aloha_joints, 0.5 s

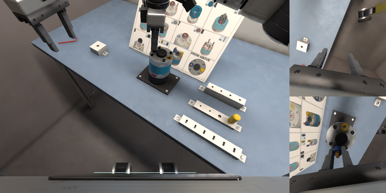R joints 89 13 -81 73 -94 98 155, 506 -33 160, 0 0 -100, -100 10 0, 22. L joints 103 51 -91 99 -80 98 -67, 450 239 212, 0 0 -100, -90 44 0, 59. Torso joints 379. Base. Head 0 57. Camera 110 0 439, 54 0 -84, 0 -100 0
[1.798, 0.889, -1.586, 1.735, -1.405, 1.707, -1.166, 0.54, 1.549, 0.227, -1.412, 1.273, -1.633, 1.709, 2.711, 0.20, 0.379, 0.000, 0.000, 0.000, 0.000, 1.000]

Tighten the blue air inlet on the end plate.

[1.798, 0.889, -1.586, 1.735, -1.405, 1.707, -1.166, 0.54, 1.549, 0.227, -1.413, 1.273, -1.632, 1.709, 2.680, 0.32, 0.379, 0.000, 0.000, 0.000, 0.000, 0.998]
